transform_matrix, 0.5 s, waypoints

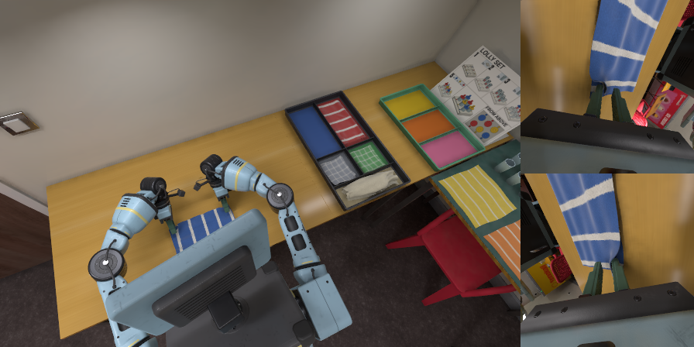R 532 -109 848, -61 0 -79, 79 1 -61, 18. L 529 121 849, -61 0 -79, -79 -1 61, 18. Base. Camera 122 -42 1943, 41 -22 -89, -40 -92 4
right matrix: -0.007 0.791 -0.611 0.532 1.000 0.008 -0.001 -0.109 0.004 -0.611 -0.791 0.848; gripper: 0.018
left matrix: 0.005 -0.791 -0.612 0.529 -1.000 -0.006 -0.001 0.121 -0.002 0.612 -0.791 0.849; gripper: 0.018
base: 0.000 0.000 0.000

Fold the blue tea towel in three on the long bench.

right matrix: -0.006 0.790 -0.613 0.543 1.000 0.008 0.000 -0.109 0.005 -0.613 -0.790 0.873; gripper: 0.023
left matrix: 0.008 -0.790 -0.613 0.540 -1.000 -0.007 -0.003 0.122 -0.002 0.613 -0.790 0.874; gripper: 0.024
